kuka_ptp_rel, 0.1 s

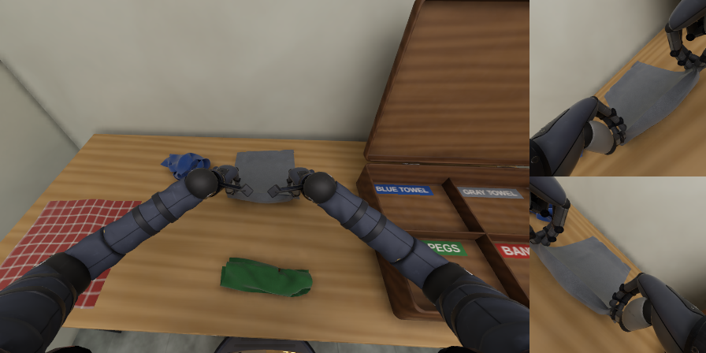R joints 30 27 -49 107 11 -75 46, 544 -94 95, 10 1 -99, 99 13 10, 0, tips 15 40 123, 24 54 125, 6 52 124, -10 43 56, -22 42 51. L joints 34 32 -53 106 18 -69 44, 553 104 95, 10 -2 -99, -97 22 -10, 0, tips 16 -40 123, 24 -52 125, 6 -51 124, -11 -43 56, -22 -42 51. Torso joints 763. Base. Head 0 50. Camera 127 0 670, 64 0 -77, 0 -100 0

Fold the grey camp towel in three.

R: PTP_REL {A1 -0.82, A2 0.03, A3 -0.04, A4 0.56, A5 1.20, A6 -1.50, A7 0.06}
L: PTP_REL {A1 -0.63, A2 0.12, A3 -0.19, A4 0.60, A5 1.24, A6 -1.66, A7 0.07}
